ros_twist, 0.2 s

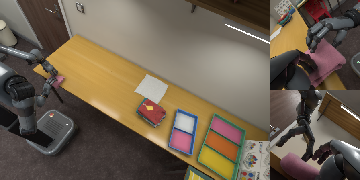R 333 1 843, 90 8 -42, 42 4 91, 56, tips 17 11 123, 27 83 125, 6 83 125, -16 83 121. L 385 83 852, 0 9 -100, -5 100 9, 64, tips 17 -6 123, 27 -87 125, 6 -87 124, -16 -87 121. Base. Camera -48 -911 2115, 48 16 -86, 48 -87 11

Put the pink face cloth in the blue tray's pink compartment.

right_twist: {linear: {x: -0.001, y: 0.005, z: 0.008}, angular: {x: 0.01, y: -0.06, z: 0.00}}
right_gripper: {position: 0.053}
right_thumb: {thumb_x: -0.001, thumb_y: 0.007, thumb_z: 0.000}
right_index: {index_x: 0.000, index_y: -0.011, index_z: 0.000}
right_middle: {middle_x: 0.000, middle_y: -0.011, middle_z: 0.000}
right_ring: {ring_x: -0.001, ring_y: -0.007, ring_z: 0.000}
left_twist: {linear: {x: 0.000, y: 0.000, z: 0.000}, angular: {x: 0.00, y: 0.00, z: 0.00}}
left_gripper: {position: 0.064}
left_thumb: {thumb_x: 0.000, thumb_y: 0.000, thumb_z: 0.000}
left_index: {index_x: 0.000, index_y: 0.000, index_z: 0.000}
left_middle: {middle_x: 0.000, middle_y: 0.000, middle_z: 0.000}
left_ring: {ring_x: 0.000, ring_y: 0.000, ring_z: 0.000}
cmd_vel: {linear: {x: 0.000, y: 0.000}, angular: {z: 0.00}}
